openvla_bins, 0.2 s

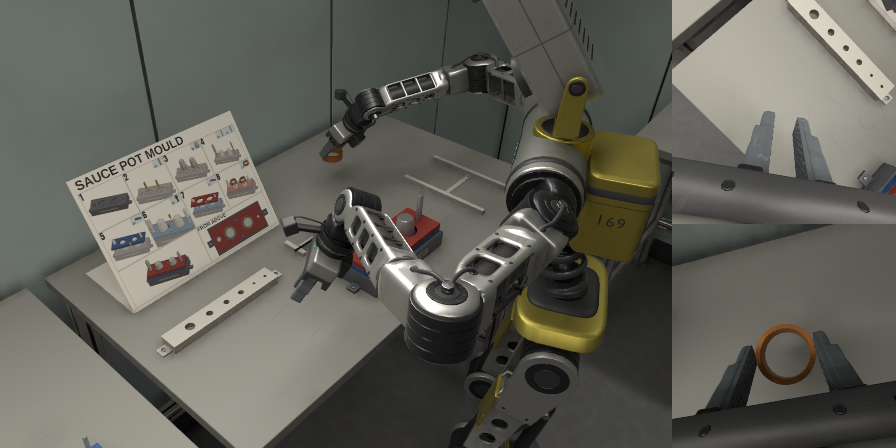R -10 -202 1692, -44 42 79, 66 -45 61, 57. L -64 116 1116, -47 66 58, 14 -59 79, 20. Base. Camera 944, 1 -80 -60

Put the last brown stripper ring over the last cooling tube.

145 141 98 126 131 128 109 128 128 128 128 128 128 46 128 128 128
